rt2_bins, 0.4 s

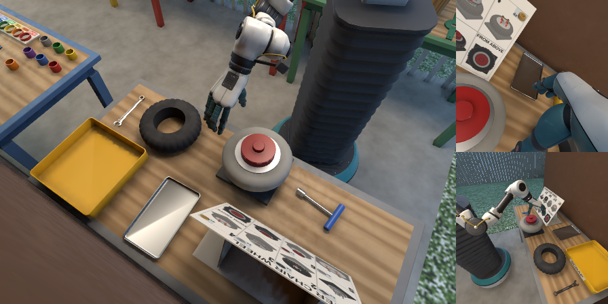R 482 -445 248, 0 0 -100, 87 -50 0, 96, tips 15 -12 123, 21 106 124, 4 106 125, -13 107 122, -28 104 102. Base. Camera 974 -380 887, -51 -8 -86, -13 99 -1

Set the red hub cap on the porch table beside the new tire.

0 128 128 128 128 128 128 0 128 128 128 128 128 128 128 128 128 128 128 128 128 128 128 124 164 145
